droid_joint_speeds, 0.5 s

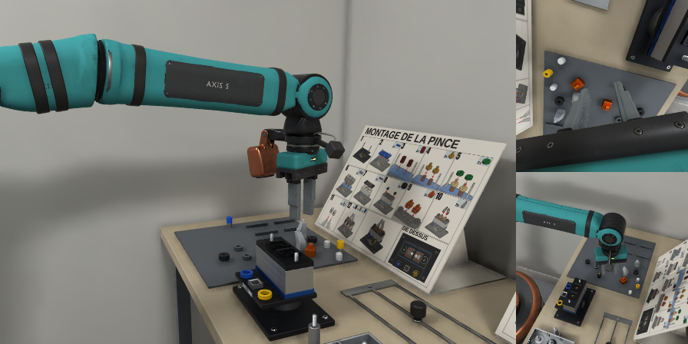R joints 1 6 90 0 84 -109, 719 -17 125, -1 0 -100, -95 -31 1, 36. Camera 221 -653 364, 52 83 -19, 85 -53 -1

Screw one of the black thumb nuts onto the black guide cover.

[-0.18, 0.28, -0.26, 0.00, -0.03, -0.49, 0.67]
